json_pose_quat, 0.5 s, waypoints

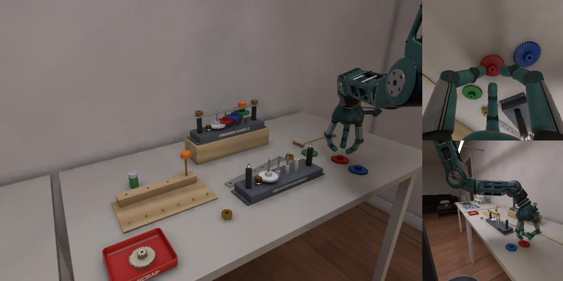R 417 -210 851, 0 0 -100, -56 83 0, 30, tips 0 -23 152, 20 11 152, -20 12 152. Base. Camera -151 546 1257, 83 -39 -40, -44 -90 -3
{"arm": {"position": [0.417, -0.210, 0.851], "rotation": [0.001, -0.291, 0.957, 0.002], "gripper": 0.030, "thumb": [0.000, -0.023, 0.152], "index": [0.020, 0.011, 0.152], "middle": [-0.020, 0.012, 0.152]}, "base": [0.000, 0.000, 0.000]}

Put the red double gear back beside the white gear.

{"arm": {"position": [0.416, -0.210, 0.823], "rotation": [0.001, -0.291, 0.957, 0.001], "gripper": 0.029}}
